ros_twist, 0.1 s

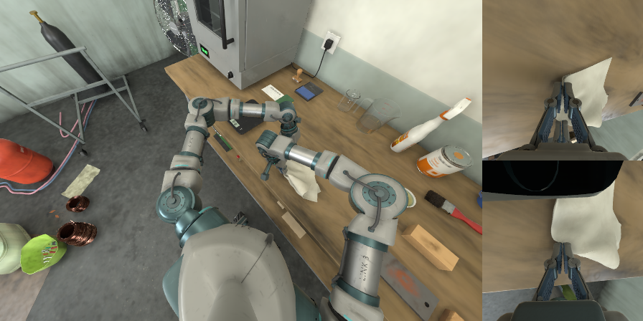R 424 97 930, 22 -39 -89, 14 -89 43, 2. L 528 115 931, 0 -45 -90, 13 -89 44, 3. Base. Camera 83 46 1588, 34 30 -89, 66 -75 0

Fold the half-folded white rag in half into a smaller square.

right_twist: {linear: {x: 0.001, y: -0.011, z: 0.002}, angular: {x: 0.00, y: 0.00, z: 0.00}}
right_gripper: {position: 0.000}
left_twist: {linear: {x: 0.005, y: -0.009, z: 0.001}, angular: {x: 0.00, y: 0.00, z: 0.00}}
left_gripper: {position: 0.005}
cmd_vel: {linear: {x: 0.000, y: 0.000}, angular: {z: 0.00}}
